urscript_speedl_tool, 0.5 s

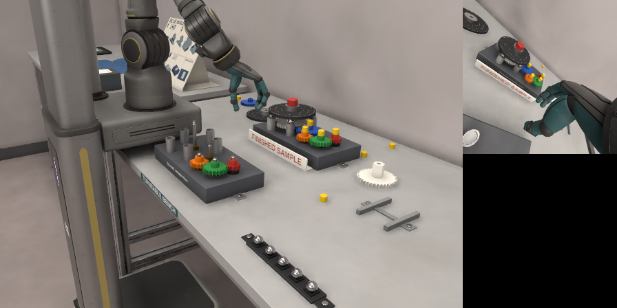R 39 287 958, 1 100 -3, 96 0 27, 40, tips 13 13 104, 17 66 105, 4 66 105. Base. Camera 457, 0 40 92, 100 0 0

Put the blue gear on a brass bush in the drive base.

speedl(in_tool([0.136, 0.161, -0.022, 0.00, 0.01, -0.34]), a=5)
rq_move(130)
set_thumb([0.000, 0.000, 0.000])
set_index([0.000, 0.000, 0.000])
set_middle([0.000, 0.000, 0.000])
set_base([0.000, 0.000, 0.000])
